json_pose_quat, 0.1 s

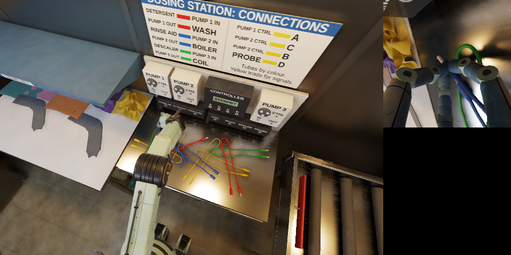R 663 273 943, 32 63 -71, -62 -43 -65, 3, tips 0 -6 143, 11 3 145, -11 2 145. Base. Camera 199 -141 1909, 44 20 -88, 38 -93 -2
{"arm": {"position": [0.663, 0.273, 0.943], "rotation": [0.378, -0.845, 0.377, -0.018], "gripper": 0.003, "thumb": [0.000, -0.006, 0.143], "index": [0.011, 0.003, 0.145], "middle": [-0.011, 0.002, 0.145]}, "base": [0.000, 0.000, 0.000]}

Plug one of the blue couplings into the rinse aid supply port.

{"arm": {"position": [0.664, 0.273, 0.954], "gripper": 0.009, "thumb": [0.000, -0.013, 0.146], "index": [0.011, 0.007, 0.146], "middle": [-0.012, 0.007, 0.146]}}
